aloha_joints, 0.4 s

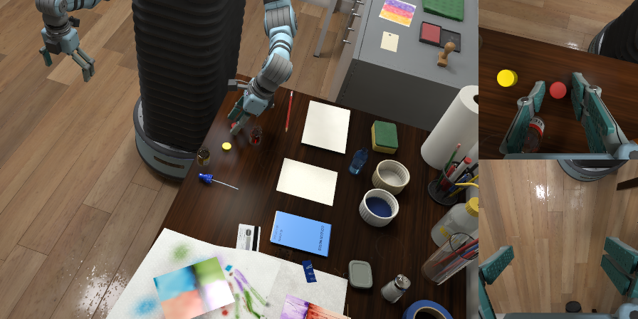R joints 33 0 81 0 -114 0, 454 -212 778, 0 0 -100, 0 100 0, 120. L joints 31 27 72 44 -103 100, 450 310 776, 7 -34 -94, -97 -23 0, 40. Torso joints 297. Camera 1280 483 1712, -60 -11 -79, -31 95 11
[0.541, 0.465, 1.264, 0.768, -1.791, 1.749, 0.33, 0.585, 0.000, 1.408, -0.001, -1.992, 0.000, 1.00, 0.297]

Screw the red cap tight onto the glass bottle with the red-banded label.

[0.539, 0.467, 1.267, 0.770, -1.789, 1.748, 0.00, 0.585, 0.000, 1.407, -0.001, -1.992, 0.000, 1.00, 0.297]
